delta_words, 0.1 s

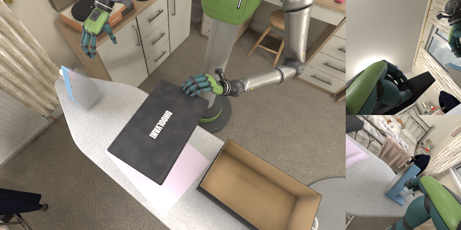R -290 507 569, -8 99 -11, -59 -14 -79, 96, tips 15 -12 123, 21 106 124, 4 106 125, -12 107 121, -28 105 102. L 37 552 389, -92 20 -33, 21 98 2, 21, tips 17 -35 125, 21 -69 125, 3 -72 126, -13 -70 121, -27 -67 109. Camera 1588, -2 89 46, 100 2 0

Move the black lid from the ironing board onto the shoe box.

R right 0 close 1t500500500i500500500m500500500r500500500l500500500 L right 39 up 7 near 26 ccw 1 close 15t501476490i500510497m501507498r501503500l500501500
